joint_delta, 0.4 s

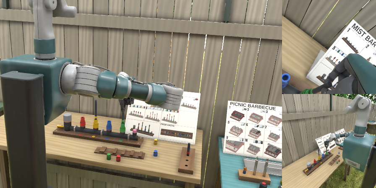R joints 64 60 -75 120 40 -71 65, 528 -176 190, 3 0 -100, 100 0 3, 0, tips 15 35 123, 16 55 125, 7 45 63, -11 43 56, -22 42 51. Torso joints 817. Base. Camera -869 -567 745, 93 20 -30, 22 -97 5

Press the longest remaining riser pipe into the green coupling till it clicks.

R502501502504502497500500t501503499i500497499r500500500l500500500 B500500500
